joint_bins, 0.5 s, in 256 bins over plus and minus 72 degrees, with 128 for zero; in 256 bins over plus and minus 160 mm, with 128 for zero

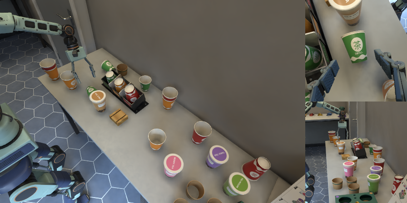R joints -63 63 -56 84 28 67 105, 506 167 130, -7 -43 -90, -99 13 1, 87. Torso joints 407. Base. Camera 175 -659 915, 49 40 -78, 69 -72 6

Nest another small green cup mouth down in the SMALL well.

128 133 129 126 128 128 132 155 128 128 128 128
